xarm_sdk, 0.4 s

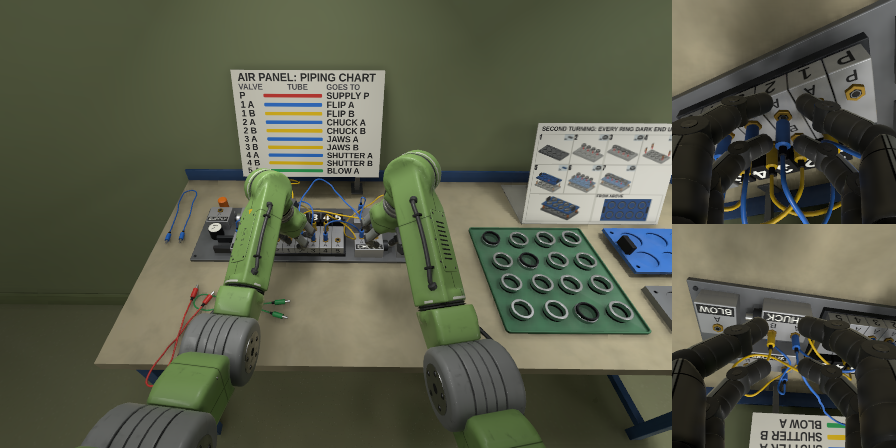R 629 -109 170, 33 6 -94, -18 98 0, 21, tips 18 -19 147, 18 18 147, -18 18 147, -18 -19 147. L 705 106 79, 32 -12 -94, 45 89 4, 16, tips 18 16 147, 18 -16 146, -18 -16 146, -18 16 146. Base. Head 0 46. Camera 115 0 739, 70 0 -72, 0 -100 0
right.set_servo_cartesian([629.4, -109.0, 169.9, 179.8, 19.9, -169.8])
right.set_gripper_position(140)
right.move_thumb(18.4, -18.5, 146.8)
right.move_index(18.4, 18.3, 146.8)
right.move_middle(-18.4, 18.5, 146.9)
right.move_ring(-18.4, -19.0, 147.0)
left.set_servo_cartesian([705.0, 106.0, 78.9, 177.5, 20.1, 152.2])
left.set_gripper_position(107)
left.move_thumb(18.3, 15.8, 146.6)
left.move_index(18.4, -16.1, 146.3)
left.move_middle(-18.4, -16.3, 146.2)
left.move_ring(-18.4, 15.9, 146.3)
base.move(0.0, 0.0, 0.0)
head.move(0.0, 45.7)

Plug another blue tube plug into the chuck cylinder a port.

right.set_servo_cartesian([629.5, -109.1, 169.9, 179.7, 19.9, -169.8])
right.set_gripper_position(141)
right.move_thumb(18.4, -18.1, 146.8)
right.move_index(18.4, 18.4, 146.7)
right.move_middle(-18.4, 18.6, 146.8)
right.move_ring(-18.4, -19.1, 146.9)
left.set_servo_cartesian([706.3, 106.6, 89.0, 179.6, 13.2, 152.2])
left.set_gripper_position(108)
left.move_thumb(18.3, 15.7, 146.8)
left.move_index(18.4, -15.9, 146.5)
left.move_middle(-18.4, -15.7, 146.2)
left.move_ring(-18.4, 15.8, 146.4)
